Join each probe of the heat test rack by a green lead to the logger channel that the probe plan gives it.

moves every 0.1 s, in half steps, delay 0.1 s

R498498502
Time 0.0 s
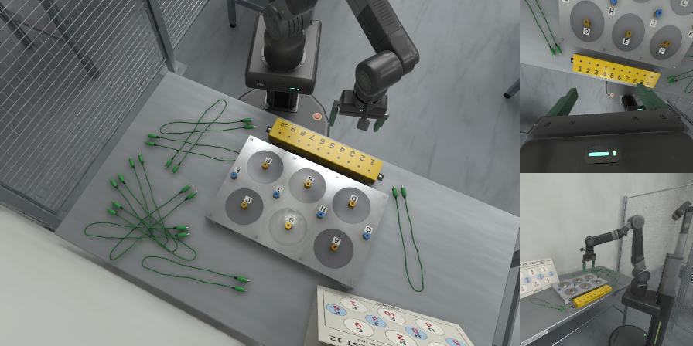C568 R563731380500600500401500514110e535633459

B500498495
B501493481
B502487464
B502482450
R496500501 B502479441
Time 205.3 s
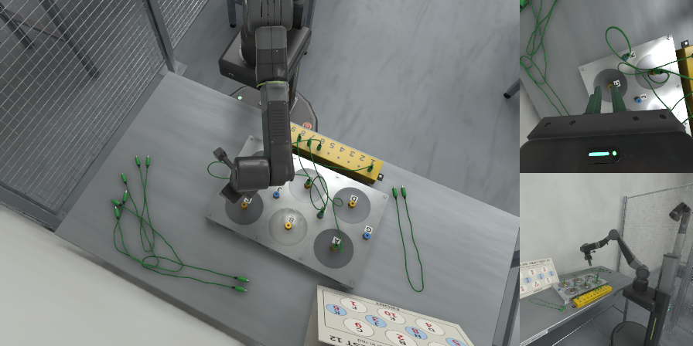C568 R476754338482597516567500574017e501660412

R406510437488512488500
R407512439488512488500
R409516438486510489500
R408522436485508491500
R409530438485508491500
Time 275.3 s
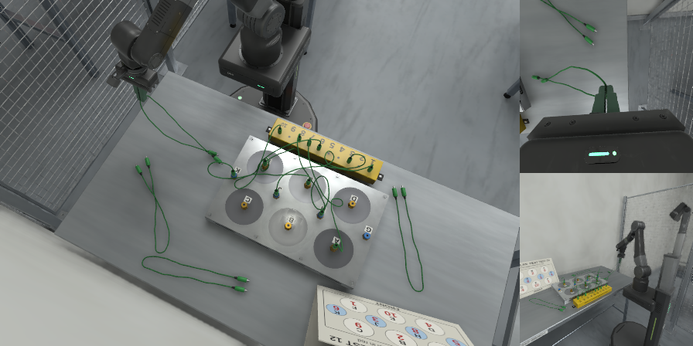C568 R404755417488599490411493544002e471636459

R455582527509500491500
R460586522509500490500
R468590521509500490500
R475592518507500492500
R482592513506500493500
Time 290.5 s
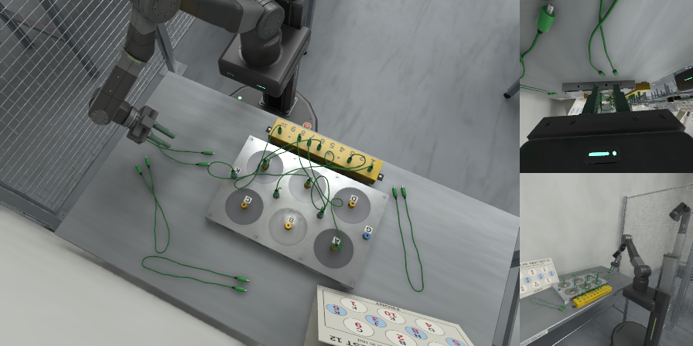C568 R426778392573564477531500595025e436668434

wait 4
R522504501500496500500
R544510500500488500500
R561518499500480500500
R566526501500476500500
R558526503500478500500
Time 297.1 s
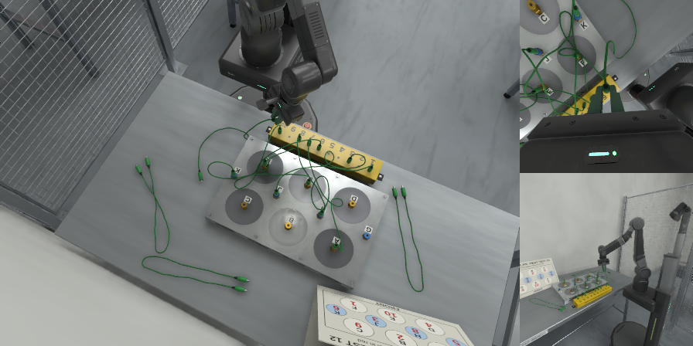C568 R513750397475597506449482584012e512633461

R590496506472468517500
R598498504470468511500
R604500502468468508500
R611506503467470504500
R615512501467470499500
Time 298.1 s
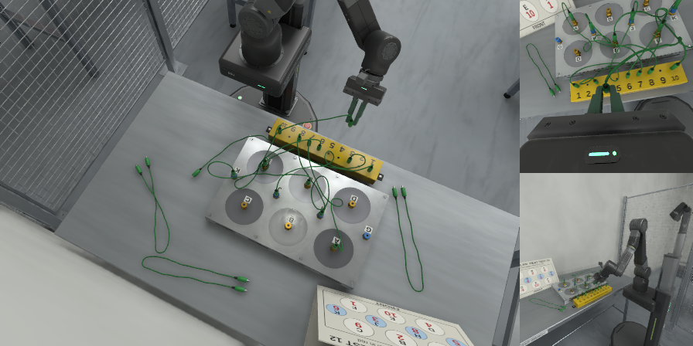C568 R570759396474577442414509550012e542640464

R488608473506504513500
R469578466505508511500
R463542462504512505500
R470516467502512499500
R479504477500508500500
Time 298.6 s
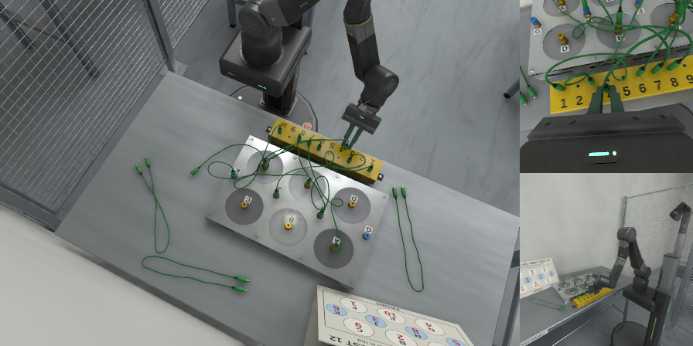C568 R568782387465576446416500555012e559656448

R487500486498504501500
R492498492
R494498496500502500500
hold
hold
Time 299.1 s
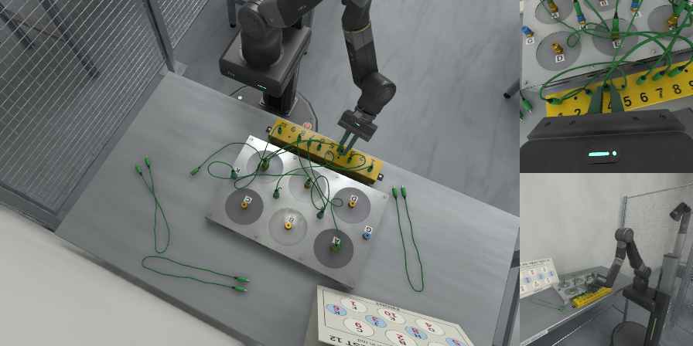C568 R565782384462576447419500558012e558657445

hold
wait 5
R497500499
R495500498
hold
R498498501
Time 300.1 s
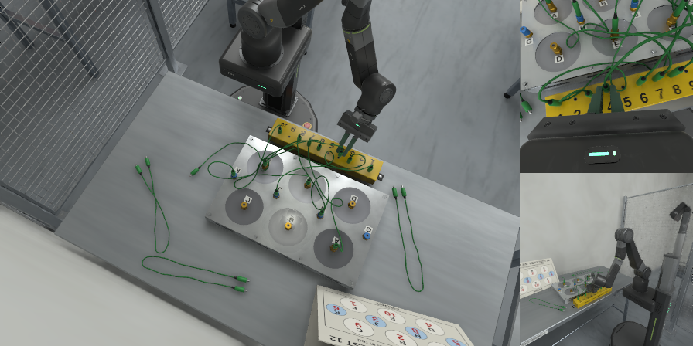C568 R564782383462576447419500559012e558657444

hold
R499498503
R492494512
R486492524
R483496530
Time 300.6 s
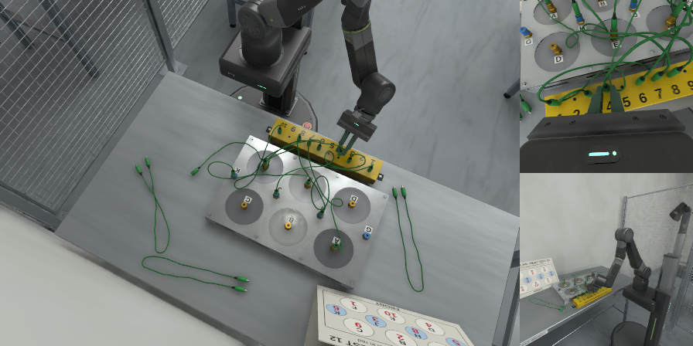C568 R563782385462576447419500559012e557655446

R483504530
R488512518
R495514504
R492508486
R486502473
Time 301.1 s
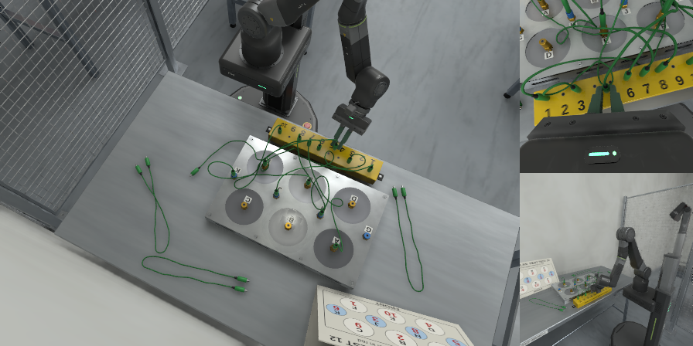C568 R561783390462576447419500559012e558656446

R481498467
R481498467
R486498473
R490500478
R486500473
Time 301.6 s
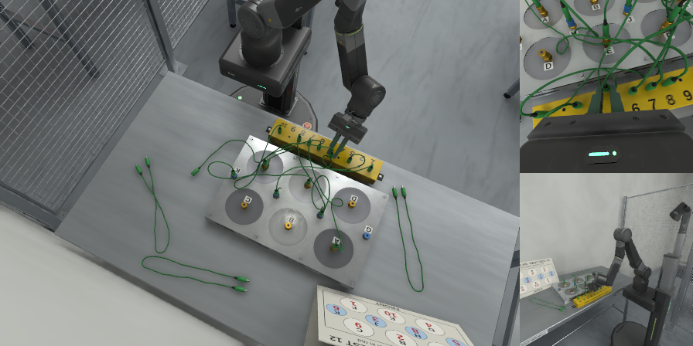C568 R557784382462576448419500559012e554656441

R481500467
R479500463
R482498464
R488498479
R496496495
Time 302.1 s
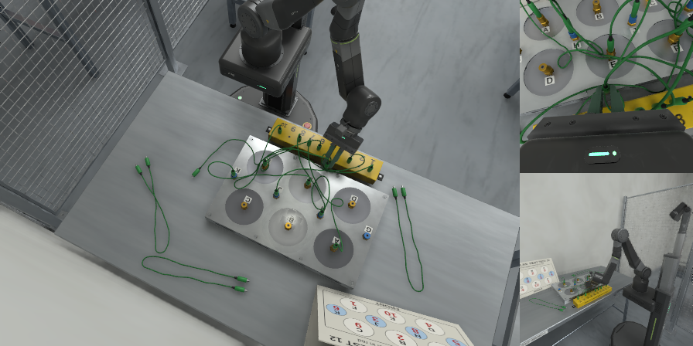C568 R553784373462576448419500559012e551658435

R499482503
R502470505
R521478523
R543494542
R551504551
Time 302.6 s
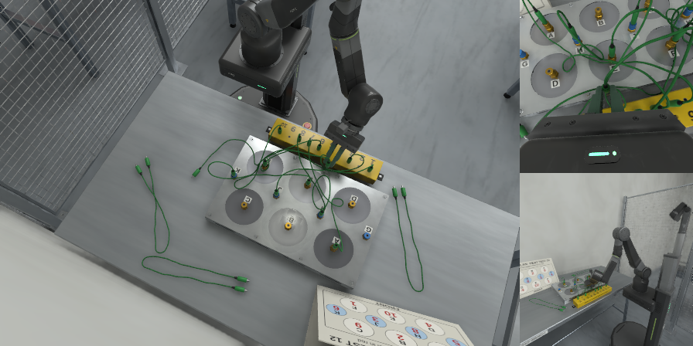C568 R554780374463576447419501559012e550655438

R549508550
R529506531
hold
R497500499
hold
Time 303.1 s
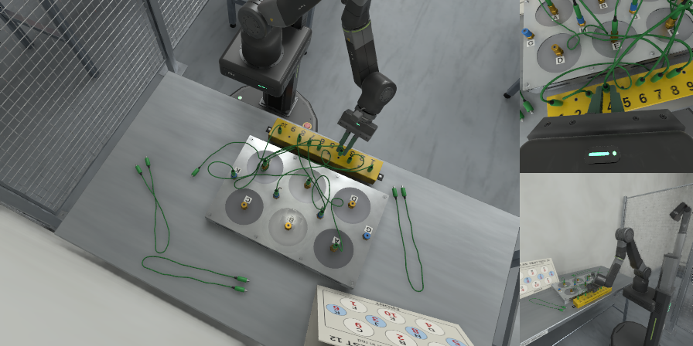C568 R564781383462576447419500559012e557656445

hold
hold
hold
R499506503496500502500
R501512502495500502500
R500512500
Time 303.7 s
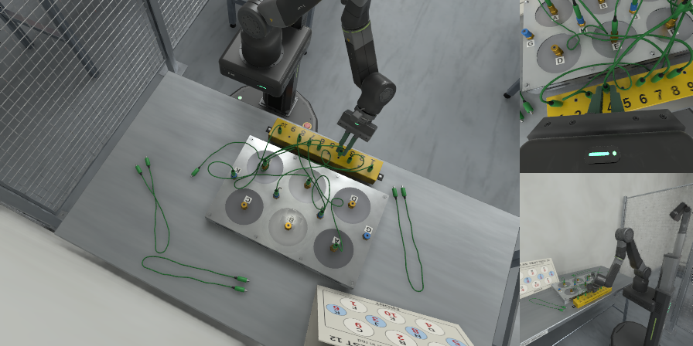C568 R564782383462575447419501559012e558657445

R498508501
R498508501
R498510501
R498512501
R498516501
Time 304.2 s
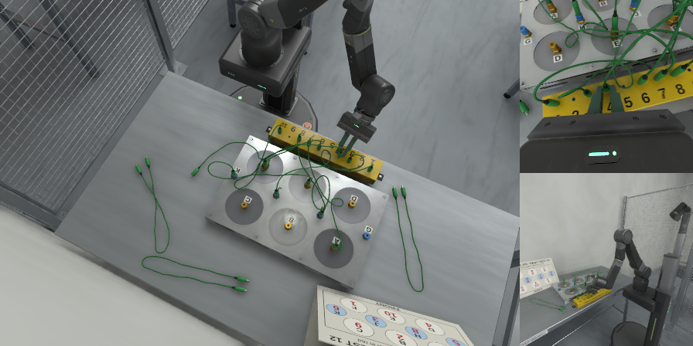C568 R564785383461574445419501559012e560660443

R498520501
R498522501
R498518501
hold
R498506501
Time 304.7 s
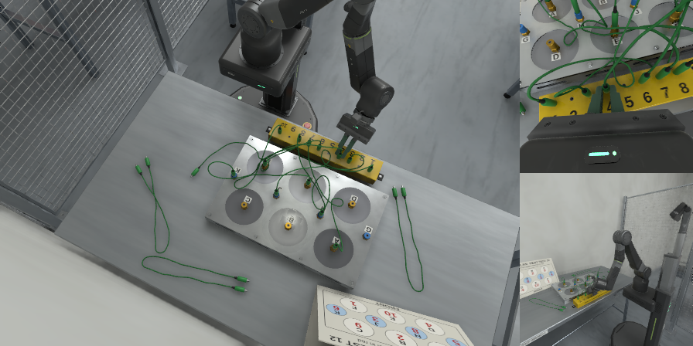C568 R564787383460573444419501559012e562661442

R498498501
R498496501
hold
hold
R499496503498500501513
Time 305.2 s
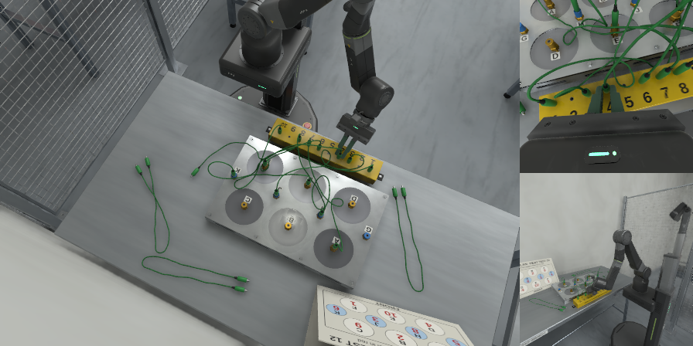C568 R564787383461575446419501559012e561660442

hold
R499496503500500500500
hold
hold
hold
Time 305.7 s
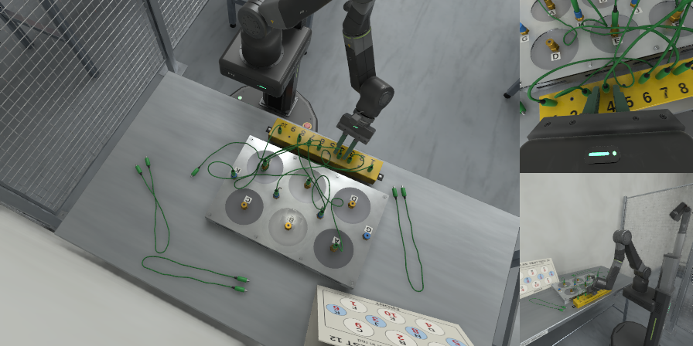C568 R564786383461574446419501559025e561660442

R505488506499498498500
R516464521496494495500
R521428528493486494500
R521394523493476494500
R501388513495468502500
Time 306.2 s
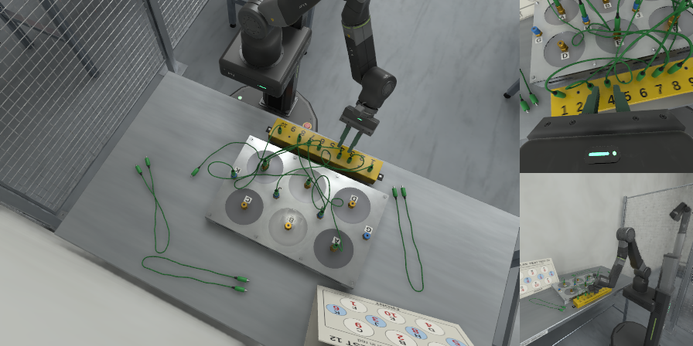C568 R568778387466574441416504554025e557654449

R471402500495464518500
R448428492498462529500
R439456490502464534500
R432474491504466538500
R431482492505468541500
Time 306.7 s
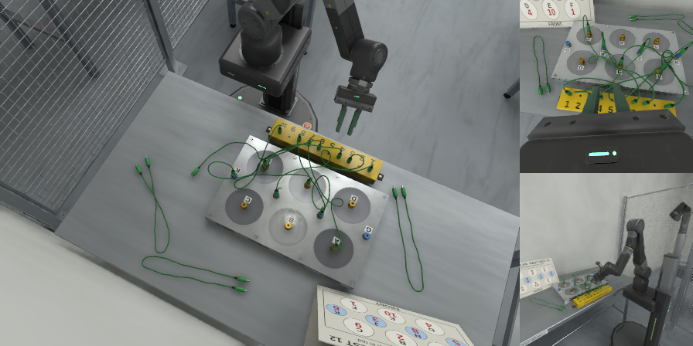C568 R560755387476568431403489523025e536639460

R429486492505470541500
R427488493508472542500
R427492493510474542500
R427492493510474542500
R425494494511474543500
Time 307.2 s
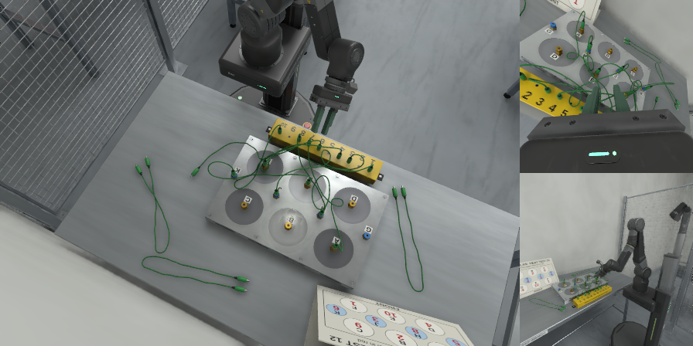C568 R540751385471562428413451493025e526636460

R422494493512476543500
R422496493513478544500
R422498493515478544500
R422500493517480543500
R421500494517480543500
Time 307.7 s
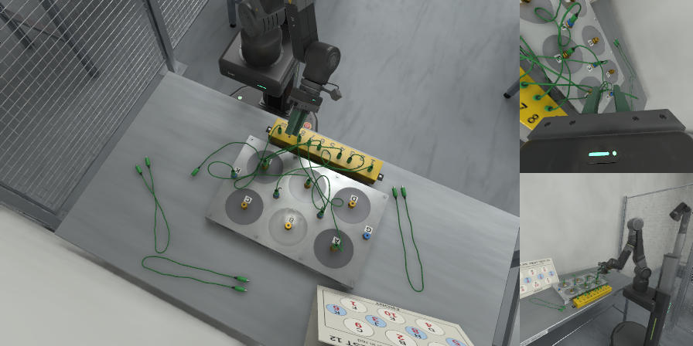C568 R519750383463558428445423467025e518635457

R421500494520480544500
R420502496521482543500
R420504496523482542500
R421504494523482542500
R421506494525484541500
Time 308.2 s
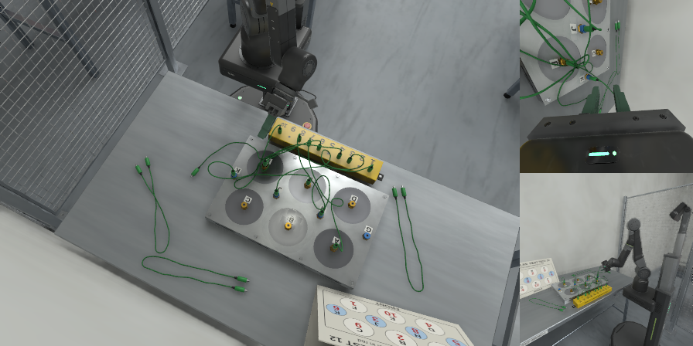C568 R497751382453555431488419443025e509635453

R421510494527484541500
R421512496528482538500
R421514496530482537500
R423518495530482537500
R428522495531482534500
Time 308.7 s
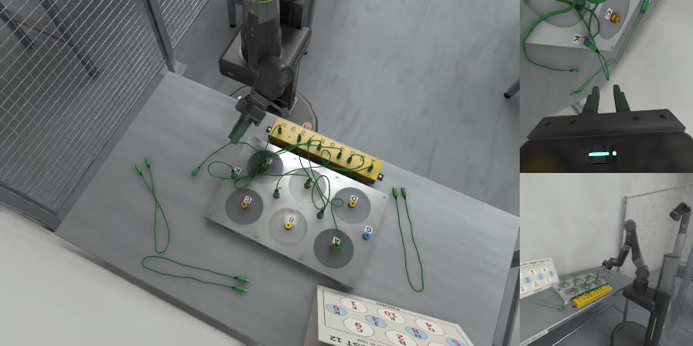C568 R473754380443553437531443424025e496638444

R430530496533480534500
R433540497534480533500
R436558498536480528500
R442582497540480521500
R455592498534486513500
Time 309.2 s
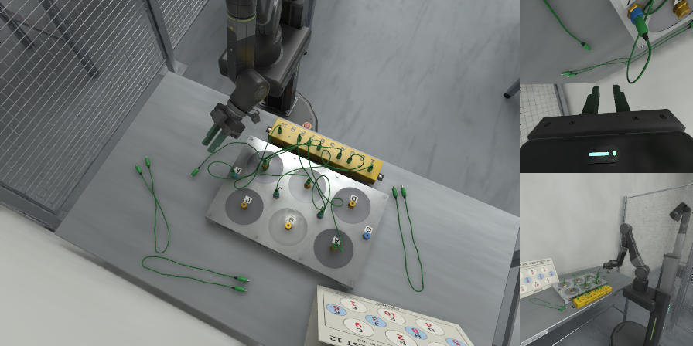C568 R456764379439555443556479420025e485644434

R477584502524492505500
R493564503515496500500
R500542504508500499500
R500526504505500498500
R501514502
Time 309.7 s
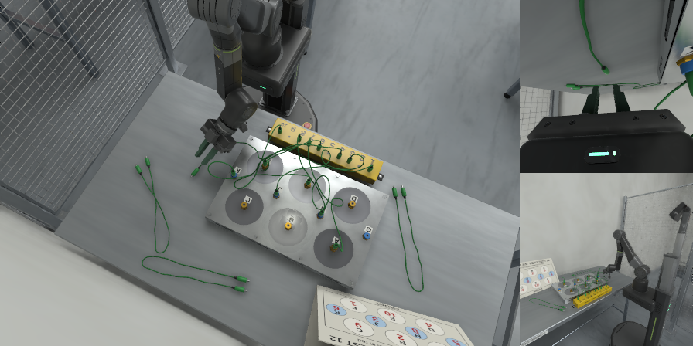C568 R450785378440563451563500422025e474658418

R501506502
hold
hold
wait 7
R502498504
hold
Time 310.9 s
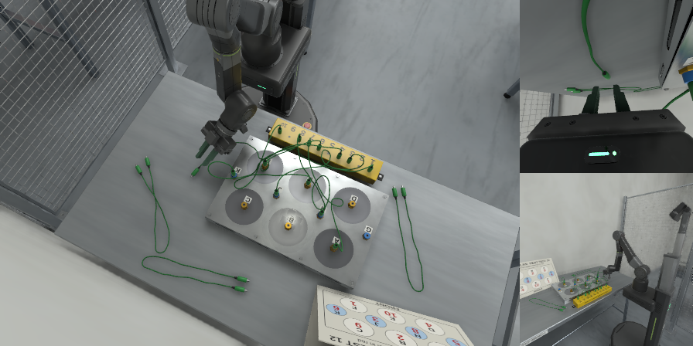C568 R450787378441564452563500422025e474659417

hold
hold
R493506494500502500504
R483514486
R472528477
R469536474
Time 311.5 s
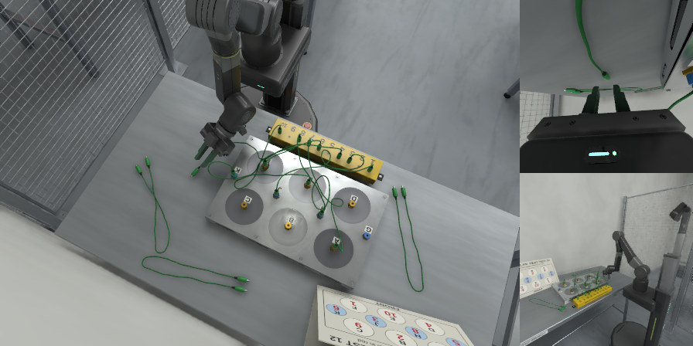C568 R448789377440564452562500422025e472661416

R479532483
R490522493
R497512499
R501508502
R501504502
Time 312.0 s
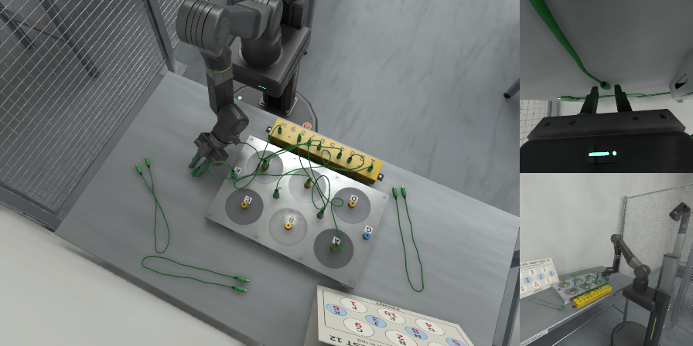C568 R443796373440564452562500422029e467668411

R501502502501500502471
hold
R501500502500500500500
hold
hold
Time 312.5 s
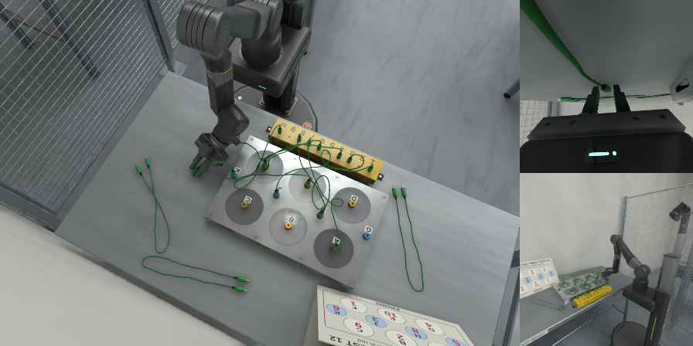C568 R443797373440564453562500422013e467669410

hold
R501498502
R501492502
R503484503
R508472507
R509462509
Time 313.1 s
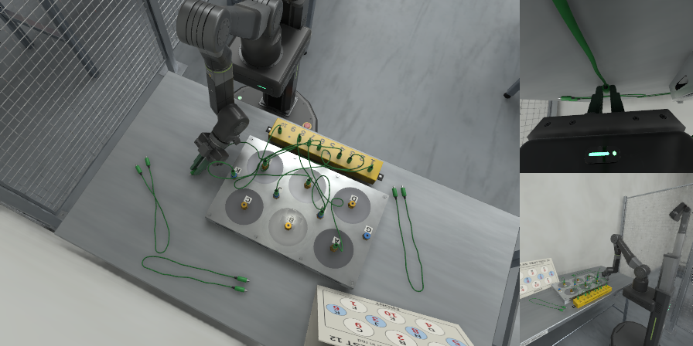C568 R443795373440564453562500422012e468668411

R509460509
R508466507
R504480505
hold
hold
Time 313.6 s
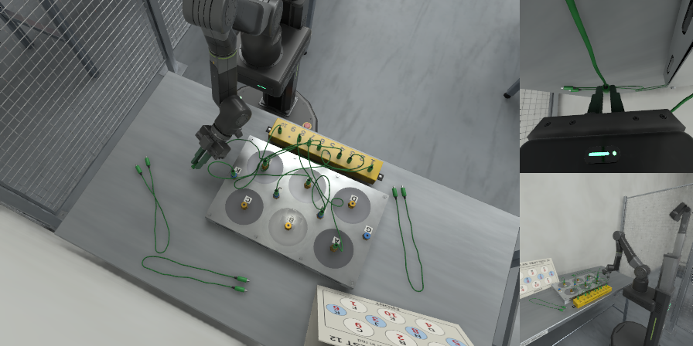C568 R445787375440564453562500422012e472660417

R509466500495500502500
R520430500488498503500
R537398499478498501500
R549378496470502500500
R559370495461508496500
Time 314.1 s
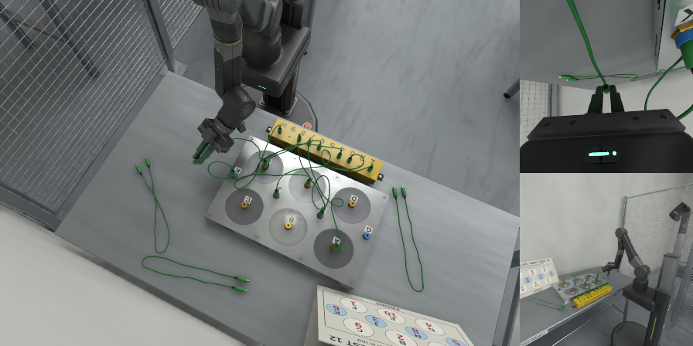C568 R451770374439557445563492422012e482646431

R565372497454512490500
R565378497449514483500
R565384497446516478500
R565390497447516473500
R566396497447514469500
